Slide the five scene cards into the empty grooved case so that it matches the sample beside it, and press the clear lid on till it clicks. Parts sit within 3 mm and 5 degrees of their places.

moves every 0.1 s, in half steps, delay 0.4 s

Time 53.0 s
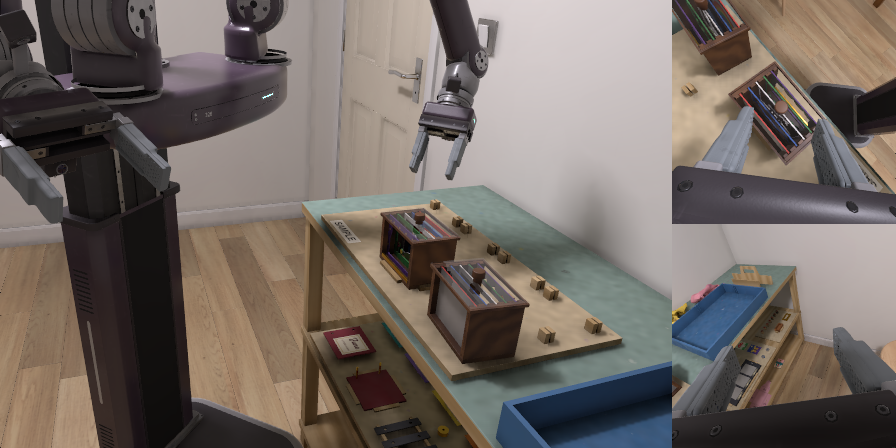C524 R453548368571538441436502424094e416460419 L550585498469579447413500550060e530480532

hold
hold
hold
hold
hold
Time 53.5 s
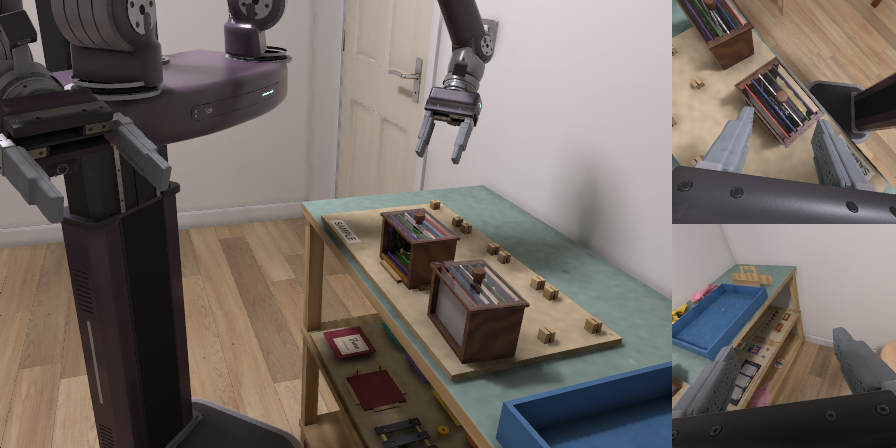C524 R453548368571538441436502424094e416460419 L552580502469579447413500549060e530477535

hold
hold
hold
hold
hold
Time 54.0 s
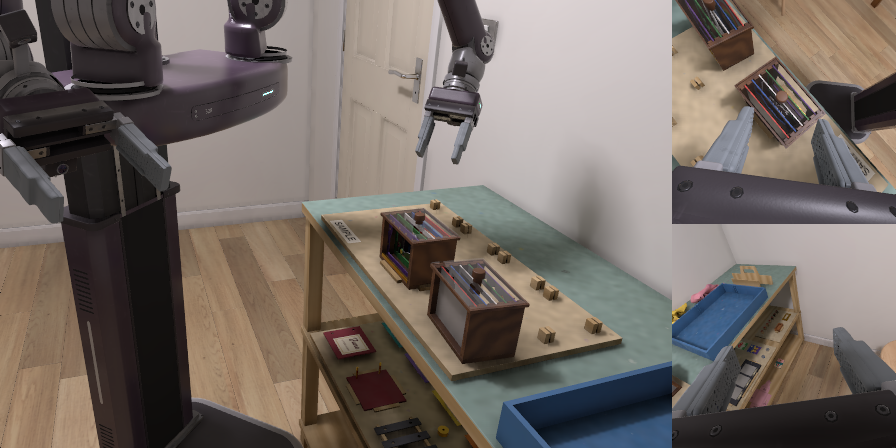C524 R453548368571538441436502424094e416460419 L552580502469579447413500550060e530477535

done
